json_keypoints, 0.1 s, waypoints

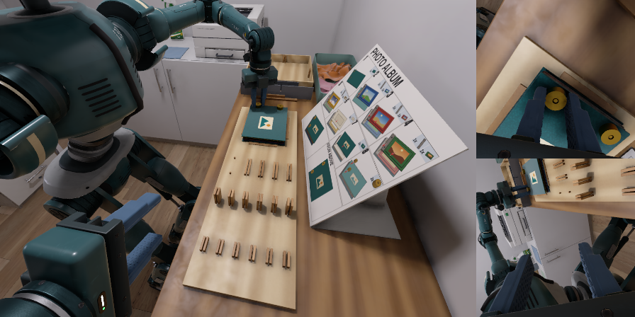R 333 -277 1064, 0 89 -47, 0 -47 -89, 51. L 401 308 902, 0 0 -100, 91 41 0, 22. Base. Camera 476 -388 1316, -15 69 -71, 98 20 -2
{"right": {"points": [332.7, -383.0, 1120.1, 332.5, -260.4, 1095.4, 332.7, -293.2, 1033.0]}, "left": {"points": [400.7, 307.7, 1021.8, 419.7, 316.3, 901.8, 381.4, 299.1, 901.8]}, "base": [0.0, 0.0, 0.000]}

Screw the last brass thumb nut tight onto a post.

{"right": {"points": [333.1, -383.0, 1118.4, 332.9, -260.1, 1095.0, 333.2, -292.3, 1032.2]}, "left": {"points": [400.7, 307.6, 1021.1, 417.9, 309.7, 901.1, 383.2, 305.6, 901.2]}, "base": [0.3, -0.1, 0.000]}
